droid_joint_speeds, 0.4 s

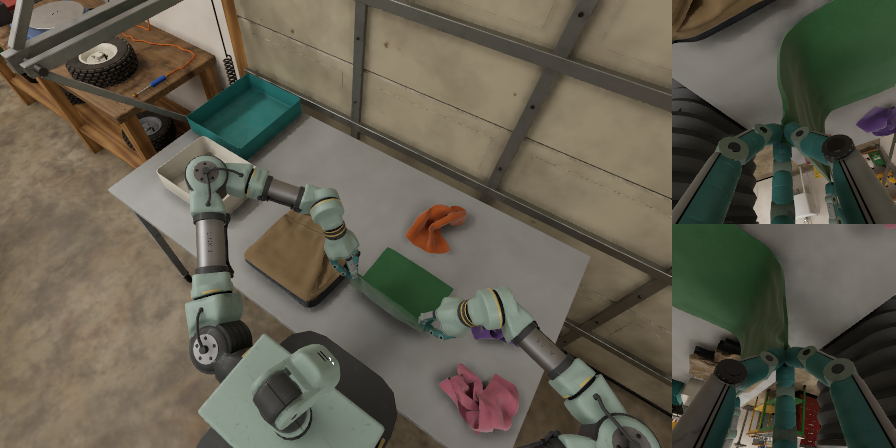R joints 104 46 -97 120 -90 78 49, 405 -104 1016, -7 42 -91, -100 0 8, 1, tips 0 -7 148, 7 5 147, -8 6 149. L joints 121 46 -122 119 -75 62 40, 411 137 1007, -7 -42 -91, 100 0 -7, 1, tips 0 8 149, 6 -5 149, -7 -6 149. Torso joints 348. Base. Camera 1 -114 1959, 45 33 -83, 59 -81 0

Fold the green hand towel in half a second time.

[-0.01, -0.01, -0.01, 0.01, 0.00, 0.01, 0.02, 1.00, 0.000, 0.000, 0.000, 0.000, 0.000, 0.000, 0.000, 0.000, 0.000, -0.01, -0.01, -0.01, 0.02, -0.02, -0.01, 0.03, 0.98, 0.000, 0.000, 0.000, 0.000, 0.000, 0.000, 0.000, 0.000, 0.000, 0.000, 0.000, 0.000, 0.000]
